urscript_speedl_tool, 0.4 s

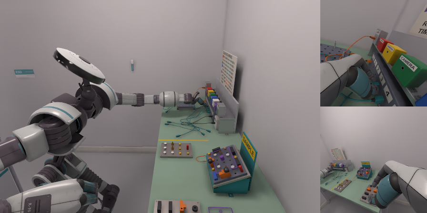R -208 379 346, 5 71 70, 99 -13 7, 13, tips 22 34 153, 23 81 155, 8 54 93. L 415 733 1686, 79 61 -2, -2 0 -100, 2, tips 22 -43 153, 24 -75 156, 9 -56 79. Base. Camera 786, -1 40 92, 100 4 0

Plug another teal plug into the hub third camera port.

speedl(in_tool([0.000, 0.000, 0.000, 0.00, 0.00, 0.00]), a=5) # right
rq_move(227) # right
set_thumb([0.000, 0.000, 0.000]) # right
set_index([0.000, 0.000, 0.000]) # right
set_middle([0.000, 0.000, 0.000]) # right
speedl(in_tool([0.000, 0.000, 0.000, 0.00, 0.00, 0.00]), a=5) # left
rq_move(234) # left
set_thumb([0.000, 0.013, 0.000]) # left
set_index([-0.003, -0.013, -0.003]) # left
set_middle([0.000, 0.004, 0.026]) # left
set_base([0.000, 0.000, 0.000])
